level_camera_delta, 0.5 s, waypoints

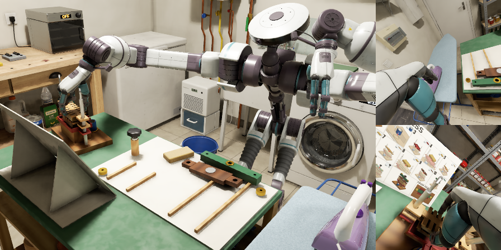R -435 539 1213, -8 99 8, -77 -1 -64, 34, tips 22 20 153, 21 95 155, 9 56 78. L 412 398 997, 0 100 0, 18 0 98, 119, tips 21 14 152, 30 -130 154, 6 -130 154. Camera 684, 1 44 90, 100 -3 0

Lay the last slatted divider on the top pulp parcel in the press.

R507475505500500500507t500494500i500506500m500500502 L500500500
